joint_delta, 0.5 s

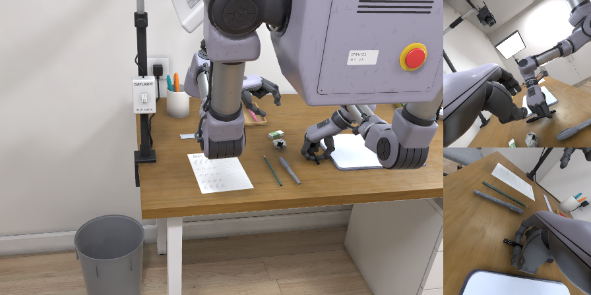R joints 2 -3 94 32 -86 -74, 410 -149 738, -1 0 -100, 26 97 0, 0, tips 15 35 107, 22 54 109, 5 44 67, -12 41 58, -27 38 55. L joints 13 -3 94 78 -96 -68, 441 7 912, -10 -67 -73, -4 74 -67, 36, tips 15 -21 124, 23 -72 125, 5 -72 125, -11 -40 66, -27 -38 60. Torso joints 566. Base. Camera -743 399 1479, 85 -18 -50, -18 -98 5

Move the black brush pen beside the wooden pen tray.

R498498538498470519500t502507498i500494498m500501495r500501498l500501497 Lt500501500i500501500m500500500r500500500l500500500
